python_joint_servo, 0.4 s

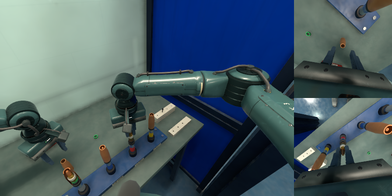R joints 86 12 -94 93 86 -85 67, 422 20 180, 0 0 -100, -25 97 0, 14. L joints 95 64 -114 116 -97 71 -68, 390 290 131, 0 0 -100, -87 50 0, 46. Torso joints 510. Base. Camera 114 -9 599, 77 -9 -64, -11 -99 0
right.servo_j([1.501, 0.205, -1.638, 1.617, 1.497, -1.492, 1.168])
right.gripper.move(0.014)
left.servo_j([1.651, 1.121, -1.995, 2.019, -1.696, 1.243, -1.181])
left.gripper.move(0.046)
torso.move(0.510)
base.move(0.000, 0.000, 0.000)

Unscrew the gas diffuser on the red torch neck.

right.servo_j([1.510, 0.204, -1.652, 1.616, 1.506, -1.479, 0.325])
right.gripper.move(0.007)
